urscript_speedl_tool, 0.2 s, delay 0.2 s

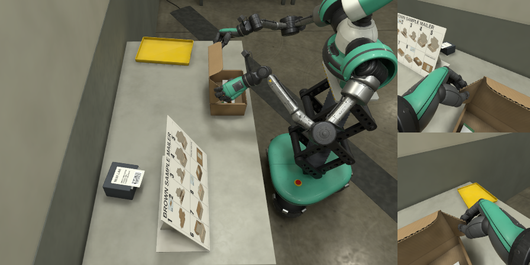R 83 1022 1363, -51 71 -49, -70 0 71, 0, tips 16 39 124, 21 52 126, 4 52 124, -12 48 121, -28 49 109. L 81 1023 1077, -50 71 50, 71 0 71, 0, tips 16 -40 123, 22 -53 125, 4 -52 124, -12 -50 121, -27 -51 110. Base. Camera 1208, 0 77 63, 100 0 0

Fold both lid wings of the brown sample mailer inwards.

speedl(in_tool([-0.013, -0.032, -0.009, -0.04, 0.01, 0.07]), a=5) # right
rq_move(255) # right
set_thumb([-0.006, -0.055, 0.020]) # right
set_index([0.003, 0.042, 0.013]) # right
set_middle([0.000, 0.009, 0.005]) # right
set_ring([0.001, 0.014, 0.000]) # right
set_little([0.000, 0.005, 0.000]) # right
speedl(in_tool([-0.013, 0.031, -0.012, 0.06, -0.01, -0.06]), a=5) # left
rq_move(255) # left
set_thumb([-0.004, 0.045, 0.015]) # left
set_index([0.005, -0.028, 0.016]) # left
set_middle([0.000, -0.014, 0.005]) # left
set_ring([0.001, -0.011, 0.004]) # left
set_little([0.000, -0.005, 0.000]) # left
set_base([0.000, 0.000, 0.00])
